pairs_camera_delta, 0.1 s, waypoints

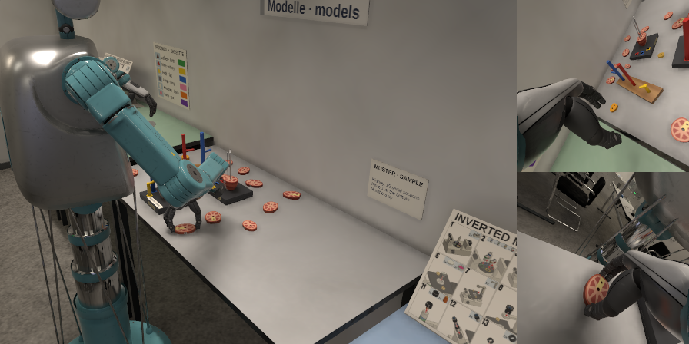R -235 173 1404, -1 91 41, -98 7 -18, 62, tips 15 7 125, 21 84 126, 4 84 125. L -484 -241 1818, 0 91 41, -100 3 -7, 66, tips 15 -6 124, 21 -87 126, 4 -87 125. Base. Camera 750, 0 -91 -41

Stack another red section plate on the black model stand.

R: position x=+1 y=-7 z=-3 rotation rx=+0.0 ry=+0.1 rz=+0.5 grip=-15 thumb thumb_x=+0 thumb_y=+11 thumb_z=+0 index index_x=+0 index_y=-7 index_z=+0 middle middle_x=+0 middle_y=-4 middle_z=+0 | L: position x=+0 y=+0 z=-1 rotation rx=+0.0 ry=+0.1 rz=+0.1 grip=+1 thumb thumb_x=+0 thumb_y=+0 thumb_z=+0 index index_x=+0 index_y=+0 index_z=+0 middle middle_x=+0 middle_y=+0 middle_z=+0 | base forward=+0 left=+0 turn_left=+0.0
